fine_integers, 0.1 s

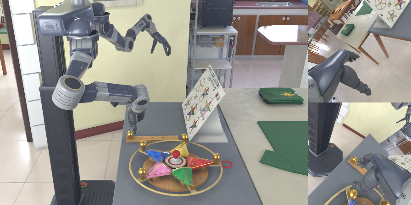R 279 -229 909, 0 -1 -100, -18 98 -1, 51, tips 15 14 124, 23 80 126, 6 80 125, -10 41 65, -21 39 60. L 420 631 1001, 0 0 -100, -90 43 0, 96, tips 15 12 123, 21 -106 124, 4 -106 125, -13 -107 122, -28 -104 102. Base. Camera 352 -1539 1650, 1 90 -43, 100 -1 1
27871,-22894,90947,2914,-31268,91,5055,1494,1415,12409,2347,7961,12552,598,7978,12541,-963,4073,6526,-2132,3924,5962,41994,63070,100070,16704,-26548,-22,9600,1505,1198,12309,2111,-10565,12424,400,-10619,12530,-1254,-10691,12154,-2814,-10436,10223,0,0,0

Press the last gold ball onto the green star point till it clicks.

26895,-17314,90561,6024,-30855,-36,5063,1453,1436,12410,2342,7956,12555,597,7980,12543,-963,3976,6599,-2099,3929,5964,41985,63059,99936,16696,-26537,-3,9600,1501,1197,12309,2112,-10565,12424,400,-10619,12530,-1256,-10691,12154,-2816,-10436,10223,-3,0,-2
